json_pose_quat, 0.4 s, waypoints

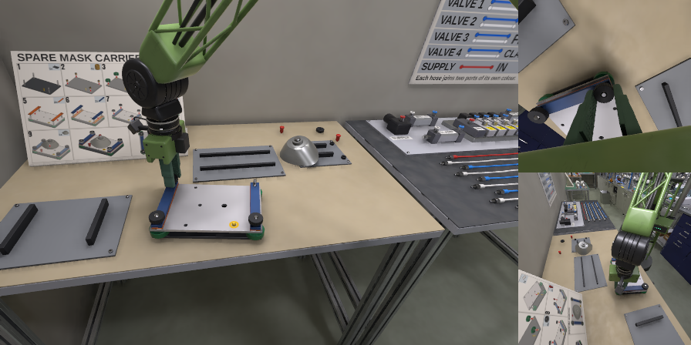R 963 165 45, 0 0 -100, 55 -84 -1, 29. Base. Camera 500 435 446, 49 -65 -58, -77 -64 6
{"arm": {"position": [0.963, 0.165, 0.045], "rotation": [0.002, -0.958, -0.287, 0.001], "gripper": 0.029}, "base": [0.000, 0.000, 0.000]}

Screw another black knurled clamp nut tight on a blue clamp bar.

{"arm": {"position": [0.962, 0.167, 0.045], "rotation": [-0.001, -0.999, 0.036, -0.001], "gripper": 0.000}}
